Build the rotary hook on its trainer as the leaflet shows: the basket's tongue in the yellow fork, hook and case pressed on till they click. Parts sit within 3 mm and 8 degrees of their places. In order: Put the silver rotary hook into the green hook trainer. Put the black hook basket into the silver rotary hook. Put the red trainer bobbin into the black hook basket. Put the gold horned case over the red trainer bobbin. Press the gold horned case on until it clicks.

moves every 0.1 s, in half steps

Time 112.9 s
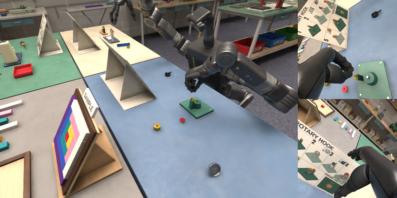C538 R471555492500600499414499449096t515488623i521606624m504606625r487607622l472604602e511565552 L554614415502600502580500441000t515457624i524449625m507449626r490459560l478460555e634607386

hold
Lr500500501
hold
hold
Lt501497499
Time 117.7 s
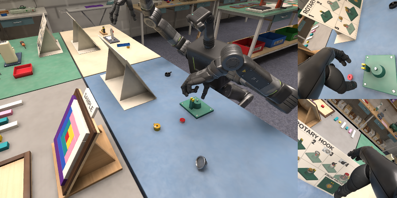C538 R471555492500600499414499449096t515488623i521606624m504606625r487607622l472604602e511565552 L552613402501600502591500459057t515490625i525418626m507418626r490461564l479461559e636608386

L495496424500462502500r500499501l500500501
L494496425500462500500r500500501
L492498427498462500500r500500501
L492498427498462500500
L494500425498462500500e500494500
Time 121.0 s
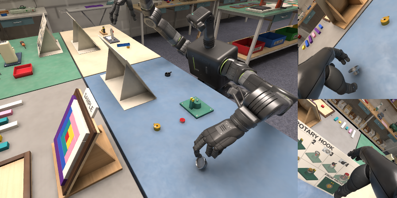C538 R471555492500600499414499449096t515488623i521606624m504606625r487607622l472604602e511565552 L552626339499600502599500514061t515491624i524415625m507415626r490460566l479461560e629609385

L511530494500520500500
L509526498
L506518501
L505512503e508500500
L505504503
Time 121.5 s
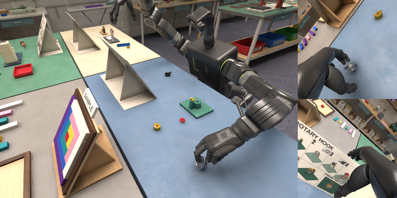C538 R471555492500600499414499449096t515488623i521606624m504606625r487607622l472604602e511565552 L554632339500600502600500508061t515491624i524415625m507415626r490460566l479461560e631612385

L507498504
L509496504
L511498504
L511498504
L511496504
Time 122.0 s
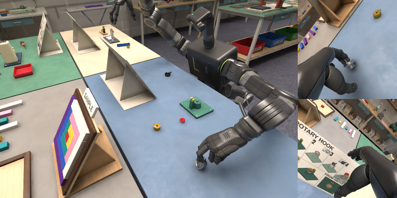C538 R471555492500600499414499449096t515488623i521606624m504606625r487607622l472604602e511565552 L556632339499600502600500508062t515491624i524415625m507415626r490460566l479461560e633612385

L509496504
L509496504
L509496504
L511496504
L509498504
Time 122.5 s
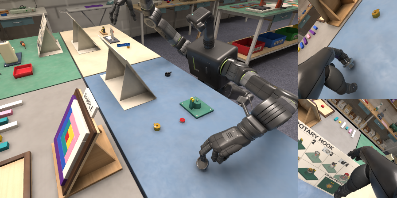C538 R471555492500600499414500449096t515488623i521606624m504606625r487607622l472604602e511565552 L558632339499600502600500508062t515491624i524415625m507415626r490460566l479461560e635612385

L509498504
L510498502
L509496504
hold
hold
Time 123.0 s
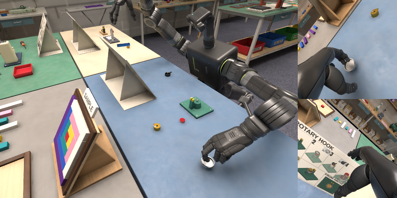C538 R471555492500600499414499449096t515488623i521606624m504606625r487607622l472604602e511565552 L560632339499600502600500508062t515491624i524415625m507415626r490460566l479461560e637612385

hold
L500496502500496500500
L498496502500490500500
L494496501500482500500
L491496502500476500500
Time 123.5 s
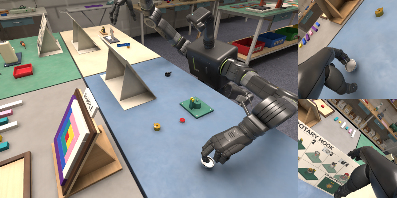C538 R471555492500600499414499449096t515488623i521606624m504606625r487607622l472604602e511565552 L559632339499600503599500516062t515491624i524415625m507415626r490460566l479461560e637613386

L487494502498470500500
L486494499498464502500
L484494499500462502500
L486496499500462500500
L483496503500462500500
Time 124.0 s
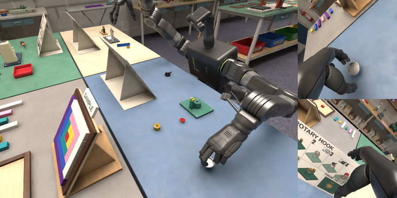C538 R471555492500600499414499449096t515488623i521606624m504606625r487607622l472604602e511565552 L555632338499600502591500542062t515491624i524415625m507415626r490460566l479461560e638613386

L483498503500460500500
L484502501500460500500
L488506500500462500500
L492510500498462500500e490494498
L496512501498462500500e496494501
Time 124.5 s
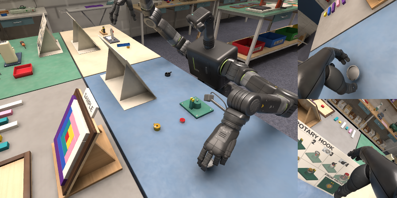C538 R471555492500600499414500449096t515488623i521606624m504606625r487607622l472604602e511565552 L551634338498600501569500572062t515491624i524415625m507415626r490460566l479461560e636612385

L497512504500460500500
L499512504500462500500
L501516504500466500500
L502510502500472500500
L502506502500478500500
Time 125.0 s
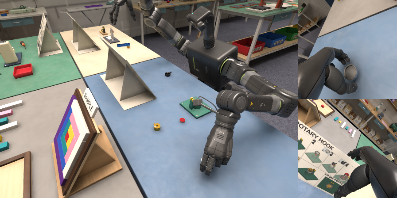C538 R471555492500600499414500449096t515488623i521606624m504606625r487607622l472604602e510565552 L551637338498600501546500589062t515491624i524415625m507415626r490460566l479461560e635612385

L502504502500484500500
hold
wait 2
Lt500496500i500504500m500503500
L499496504t500491500i500509500m500509500
Lt500498500i500501500m500501499
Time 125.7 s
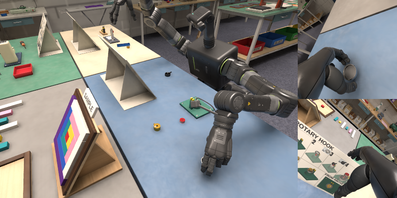C538 R471555492500600499414499449096t515488623i521606624m504606625r487607622l472604602e510564552 L551638337498600501542500591054t515488624i524419625m507418626r490460566l479461560e634612385

Lt500494500i500503500m500503499r500500499l500500499
Lt500497500i500504500m500504500r500500501l501500500
Lt500496500i500505500m500504500
Lt500496500i500505500m500504500r500500501
Lt500498500i500501500m500501500
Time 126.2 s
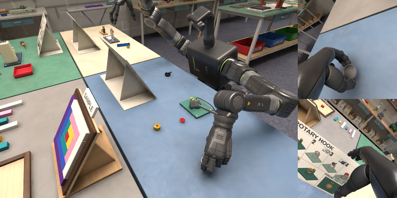C538 R471555492500600499414499449096t515488623i521606624m504606625r487607622l472604602e510564553 L551638338498600501542500591042t515482624i524425625m507424625r490460566l479461560e634612385

Lt500493499i500502500m500503500r500500498l500500498
Lt501490498i499504499m500504499r500500497
Lt501490498r500500497l500500497
Lt500490498i499506499m499506498r500500497
Lr500500497l501500497
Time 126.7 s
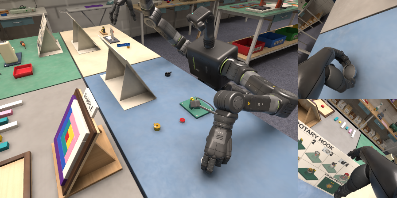C538 R471555492500600499414500449096t515488623i521606624m504606625r487607622l472604602e510564553 L551638338498600501542500591038t515479624i523426625m506425625r490460563l479461556e634612385

Lt500491499m500506499r500500497
Lr500500497l501499498
Lr500500497l500500498
hold
Lt500492499i500503500m500504499r500499498l500500498
Lt500493499m500503499
Lt500494499i500502500l500499499
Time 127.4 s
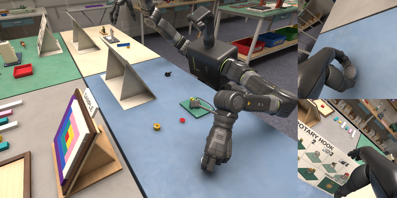C538 R471555492500600499414499449096t515488623i521606624m504606625r487607622l472604602e510564553 L551638338497600501542500591038t515480624i524426625m506426625r491460558l479460552e634612385

Lt500495499m500502500r499498500l500499500
Lt500496500
Li500502500r499499501l500500501
Lr500500501
L502494502t500496499r500500501l500500501
L502490502t500497500i500501500m500501500r500500502l500500502
L502486502t500498500r500501502
L499482504t500499500r500501502l501501502
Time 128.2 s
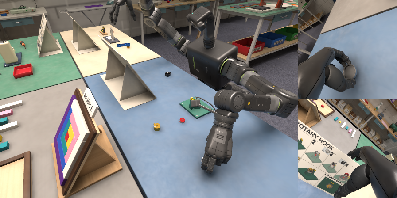C538 R471555492500600499414500449096t515488623i521606624m504606625r487607622l472604602e510564553 L551637337498600501542500591040t515481625i524426626m506425626r490458560l478460554e634612385

L499480504i500500499r500501502l501501502
L499480504r500500502
L502480502r500500502l500500502
L502484502t500497499i500501500
L502488502t500494499i499503500m500503499r500500499l500500499
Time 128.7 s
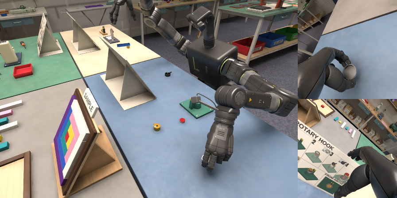C538 R471555492500600499414499449096t515488623i521606624m504606625r487607622l472604602e510564553 L551633338497600501542500591040t515481625i524425625m506425626r490459563l478461557e633610385

L499492504t501493499r500500497l501499498
Lt501492499i499504500m500504499
Lr500500497l501499498
Lt500493499m500504499r500499497l500500498
Lt500495499i500503500l500500498
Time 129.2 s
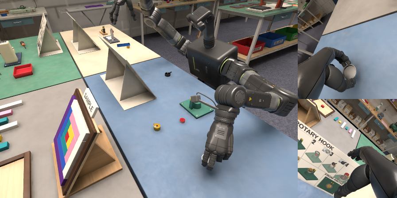C538 R471555492500600499414499449096t515488623i521606624m504606625r487607622l472604602e510564553 L551633338497600501542500591039t515480624i523426625m506426625r490459559l479459554e632610385

Lt500496499m500503499r500499499
Li500502500r500500501l500500501
Lt500497500i500501500m500502500r500500502
Lm500501500r500501503l500500502
hold
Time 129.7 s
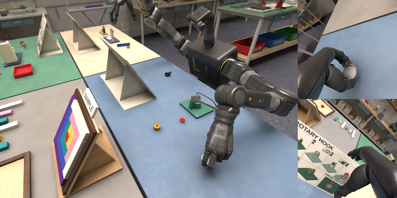C538 R471555492500600499414499449096t515488623i521606624m504606625r487607622l472604602e510564553 L551633338497600501542500591040t515481625i524426626m506425626r490459560l478460554e632610385

hold
L502496502t500497499r500500501l501501501
Lt500498500r500500502l501501502
hold
Li500501500
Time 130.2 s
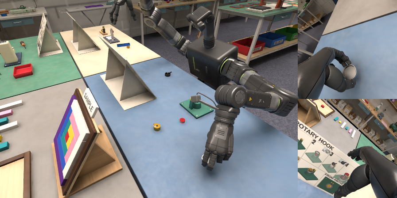C538 R471555492500600499414499449096t515488623i521606624m504606625r487607622l472604602e510564553 L551633338498600501542500591040t515481625i524426626m506425626r490459563l479461557e633610385

L502502502r500500501l500500501
L502508502
L502514502m500501500
L502514502t500498500r500500501
L499510504
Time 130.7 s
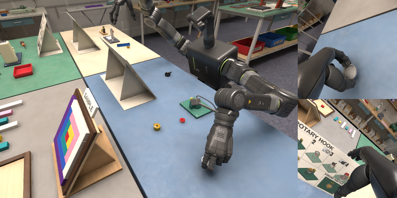C538 R471555492500600499414500449096t515488623i521606624m504606625r487607622l472604602e510564553 L551636338497600501542500591040t515481625i524426626m507425626r490459564l479461558e633611385

L499506504i500500499
L499502504
L502502502l500500501
L502500502
L502500502
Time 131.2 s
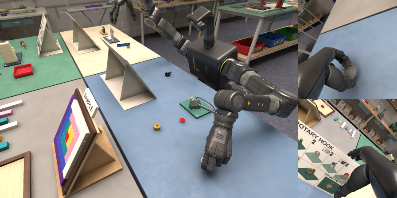C538 R471555492500600499414499449096t515488623i521606624m504606625r487607622l472604602e510564553 L551637338498600501542500591040t515481625i524426625m506425626r490459564l479461558e634612385

L500500502t500498499
hold
Li500501500
Lt501494499i500503500m500503499r500500499l500500499
Lt501490499i499505500m500505499r500500497l501500497
Lt500495500i500502500m500502500r500500499l500500499
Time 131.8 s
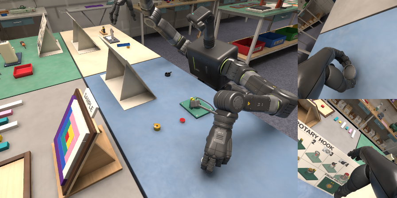C538 R471555492500600499414500449096t515488623i521606624m504606625r487607622l472604602e510564552 L551638338498600501542500591038t515480624i524427625m507426625r490459563l479461557e634612385

Lt500501500i500499500m500499500r500500501l500500501
Lt500502500i500498500m500498500
Lt500503500i500497500m500498500
Lt500503500i500497500m500497500
hold
Lm500498500r500500501l500500501
Li500499500
hold
Li500499500r500500501
hold
L502498502
hold
hold
L500498502
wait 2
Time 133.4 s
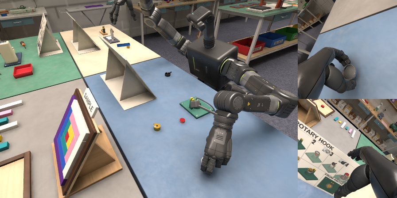C538 R471555492500600499414499449096t515488623i521606624m504606625r487607622l472604602e510564553 L551638337498600501542500591048t515485624i524422625m507422626r490459566l478461559e634612385

L502496502t500497500i500502500m500504500
Lt500495500i500505500m500506500
Lt500495500
Lt500495500i500505500m500504500
Lt500493499i499502500m500504499
Lt502479495i499508498m499511496r500500497l501500498
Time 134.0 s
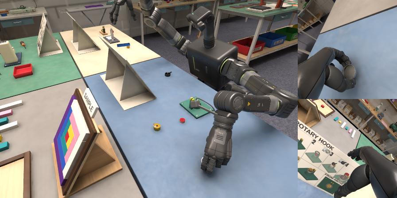C538 R471555492500600499414499449096t515488623i521606624m504606625r487607622l472604602e510564553 L551638337498600501542500591039t515481625i524427625m507426626r490459566l478461559e634612385

Lt503467490i498514497m499516494
Lt502472492i499512497m499514495l501499497
Lt501474493i499513497m500515495r500500497
Lt500482496i499509499m500512497l501500498
Lt500486497i499506499m500509498r499500497l500500498
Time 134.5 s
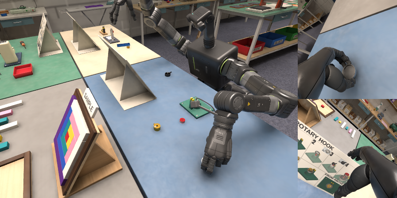C538 R471555492500600499414499449096t515488623i521606624m504606625r487607622l472604602e510564553 L551638337498600501542500591037t515479624i524428625m506427625r491459561l479460556e634612385

Lt500488498i499505499m500508498r499500497l500500498
Lt500490498i499504499m500507498l500500498
Lt500491498m500506498r500499497l500499498
Lt500491498i500503499l500499498
hold
Lt500487498i500505499m500507498r500499499l500499499
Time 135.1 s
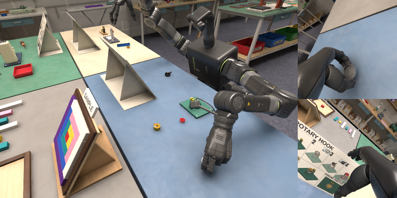C538 R471555492500600499414499449096t515488623i521606624m504606625r487607622l472604602e510564553 L551638337498600501542500591038t515481624i524428625m506427626r490459557l478459552e634612385

Lt501484497i499506499m500509497
Lt501483497r500499499
Lt501484497r500499499l500500499
hold
L502492502
L502488502t500485497m500509498
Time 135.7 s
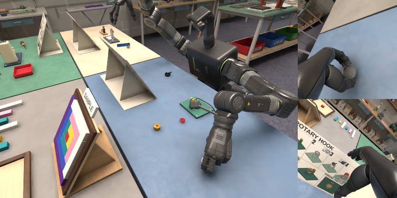C538 R471555492500600499414499449096t515488623i521606624m504606625r487607622l472604602e510564553 L551638337498600501542500591037t515480624i524428625m506427625r490457556l478458551e634612385

L500486502
L500486502
L502488502
L501488504
hold
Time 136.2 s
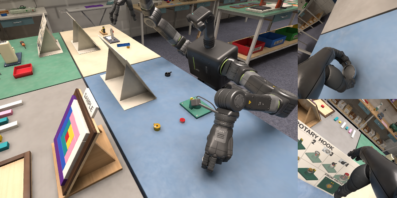C538 R471555492500600499414499449096t515488623i521606624m504606625r487607622l472604602e510564553 L551636337497600501542500591037t514480624i524428625m507427626r490457556l478458551e633612385

Lt501482497i499507499m499510497
Lt501482496m499511497
hold
Lt501484497m500510497
hold
Lt501486497i500506499m500509497
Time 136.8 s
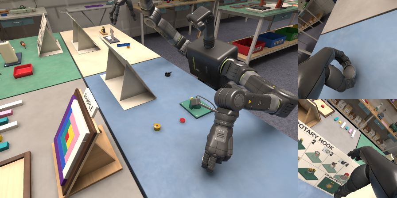C538 R471555492500600499414499449096t515488623i521606624m504606625r487607622l472604602e510564553 L551636337497600501542500591037t514480624i524428625m506427626r490457556l478458551e633612385

hold
Lt501487497i499505499
hold
Lt501486497
L502496502t501483497i499506499m500509497
Lt501482496i500507499m500510497
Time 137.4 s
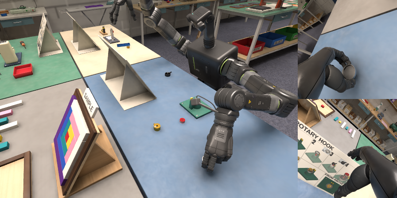C538 R471555492500600499414499449096t515488623i521606624m504606625r487607622l472604602e510564553 L551636337498600501542500591037t515480624i523428625m506427625r490457556l478458551e633612385

Lt501481496
hold
L502494509500504500500t500482496
L507492516498510500500t500483497
L512488523498518500500
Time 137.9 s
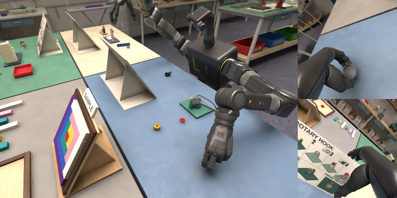C538 R471555492500600499414500449096t515488623i521606624m504606625r487607622l472604602e510564553 L551635338498600501544501590037t514480624i524428625m506427625r490457556l478458551e634612385

L515486527500524500500t501484497i499506499m500509497
L518484534500532500500t501485497i499505499
L520484541500538500500t501486497m500508498
L522484545500542500500t501487498
L521482547502542500500i499504499
